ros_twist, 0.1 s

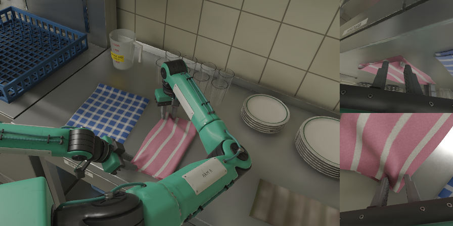R 614 -549 22, 0 1 -100, 2 100 1, 30. L 426 -360 26, 7 -69 -72, 99 10 1, 31. Camera -153 -229 831, 66 -28 -69, -31 -95 9

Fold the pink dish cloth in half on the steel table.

right_twist: {linear: {x: -0.017, y: 0.002, z: 0.124}, angular: {x: 0.01, y: 0.01, z: 0.09}}
right_gripper: {position: 0.034}
left_twist: {linear: {x: 0.002, y: 0.016, z: 0.121}, angular: {x: 0.00, y: 0.00, z: 0.00}}
left_gripper: {position: 0.031}
